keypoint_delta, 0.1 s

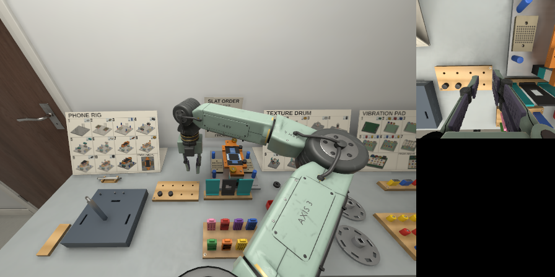R -62 439 407, 0 100 0, 100 0 -1, 28. Base. Head 0 36. Camera 557, 0 59 81, 100 0 0

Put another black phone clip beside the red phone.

R450507466498500500498500500 B500500500 E500500
